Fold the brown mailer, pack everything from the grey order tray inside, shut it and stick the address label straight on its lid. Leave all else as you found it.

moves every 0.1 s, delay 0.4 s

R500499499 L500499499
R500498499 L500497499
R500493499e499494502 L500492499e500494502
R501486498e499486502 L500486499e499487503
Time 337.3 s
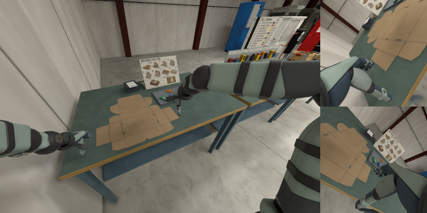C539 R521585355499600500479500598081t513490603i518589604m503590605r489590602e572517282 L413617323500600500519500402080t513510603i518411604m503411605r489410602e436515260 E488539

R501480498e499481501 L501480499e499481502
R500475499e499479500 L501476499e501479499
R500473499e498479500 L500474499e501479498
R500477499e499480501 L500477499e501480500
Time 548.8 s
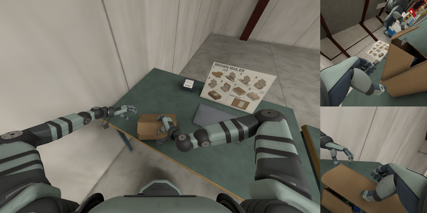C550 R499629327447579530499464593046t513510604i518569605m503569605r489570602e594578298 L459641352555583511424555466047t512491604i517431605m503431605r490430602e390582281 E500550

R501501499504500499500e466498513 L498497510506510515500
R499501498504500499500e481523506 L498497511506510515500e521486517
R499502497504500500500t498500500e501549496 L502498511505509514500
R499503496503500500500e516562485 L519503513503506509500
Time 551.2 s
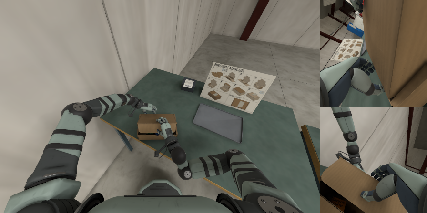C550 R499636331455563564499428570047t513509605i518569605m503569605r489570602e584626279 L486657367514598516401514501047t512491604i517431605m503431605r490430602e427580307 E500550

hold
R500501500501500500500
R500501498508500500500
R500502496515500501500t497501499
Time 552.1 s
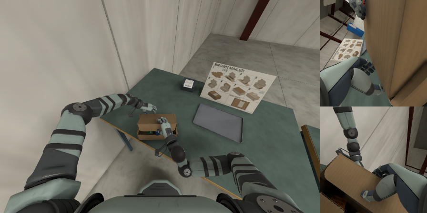C550 R499639332455560566499426567047t513509605i518569605m503569605r489570602e585628277 L486657367514598516401514501047t512491604i517431605m503431605r490430602e427579307 E500550

R499502496520499501500e491511486
R499503496520499501500t499501501e489512483
R499503495519499500500e487511486
R499503494519499500500i500498500e485511487
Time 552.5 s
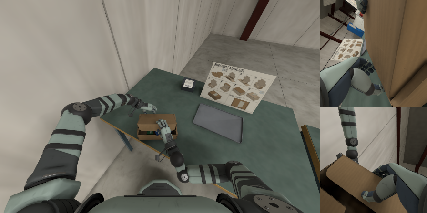C550 R499639330454540580498410544047t512510604i518569605m503569605r489570602e583634269 L486657367514598516401514501047t512491604i517431605m503431605r490430602e427579307 E500550

R499503495517499501500i500497500m500499500e484509490
R499502498506499500500t500501500i500499500e493504496
R499502501494499500500
R500502503486499500500t501501500r501498500
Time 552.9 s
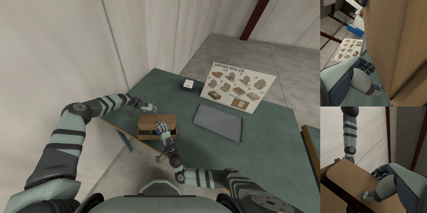C550 R499640328454515587498401516048t511509604i518571605m503570605r489570602e579639262 L486657367514598516401514501047t512491604i517431605m503431605r490430602e427579306 E500550

R500502505483500500500t502500500m500497500r501497500
R499503506481500500500r501496499
R499504507480500499500m500495500
R500503507481500499500m500496500
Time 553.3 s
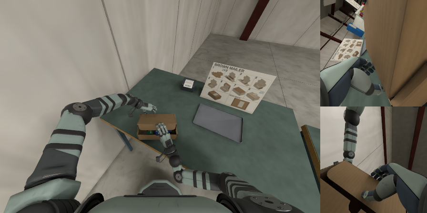C550 R499640327453507588498400507047t511510605i518569605m503571605r489572602e577641260 L486657367514598516401514501047t512491604i517431605m503431605r490430602e427579307 E500550

R500501505481500500500r500501500 Li501500500
R500502504481500500500
R500502502483500500500t499500500
R500504498
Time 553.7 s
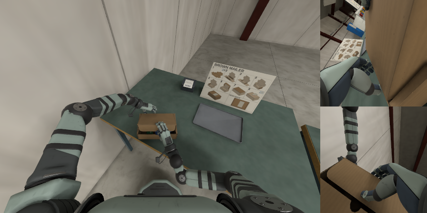C550 R499642329453530583497406533048t513510605i518571605m503569605r490569602e582639261 L486657368514598516401514501047t512491604i517431605m503431605r490430602e427580307 E500550

R500506494
R500506493493500499500r500500501
R500505493486500500500
R500506493483500500500t499503499
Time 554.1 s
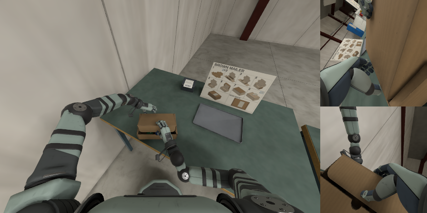C550 R499643331453553571498419559048t513509605i518569605m503569605r490570602e585636262 L486657367514598516401514501047t512491604i518431605m503431605r490430602e427579307 E500550

R500509492482500499500t500501500r499498500
R500511492482500500500r499497500
R500514493483500500500e504497502
R501516495486500500500r500496500e504497501
